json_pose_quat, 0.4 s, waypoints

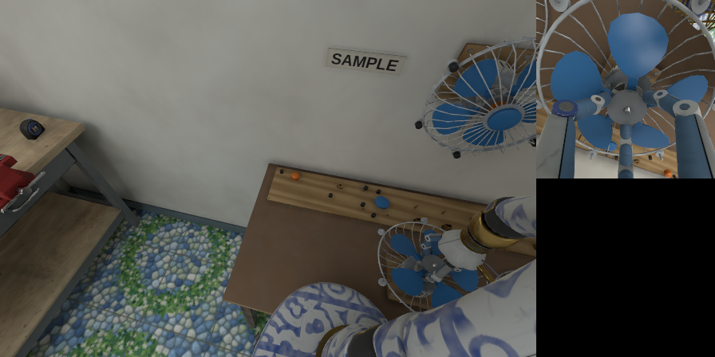R 330 -208 907, 1 0 -100, 2 100 0, 52, tips 0 -31 146, 30 18 146, -30 18 146. Base. Camera 14 168 1547, 61 14 -78, 23 -97 0
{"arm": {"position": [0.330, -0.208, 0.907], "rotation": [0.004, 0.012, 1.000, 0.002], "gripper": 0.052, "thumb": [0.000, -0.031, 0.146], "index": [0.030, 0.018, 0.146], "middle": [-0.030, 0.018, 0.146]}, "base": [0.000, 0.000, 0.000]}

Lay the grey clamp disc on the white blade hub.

{"arm": {"rotation": [0.004, 0.025, 1.000, 0.001], "gripper": 0.037, "thumb": [0.000, -0.023, 0.144], "index": [0.020, 0.012, 0.143], "middle": [-0.019, 0.011, 0.143]}}
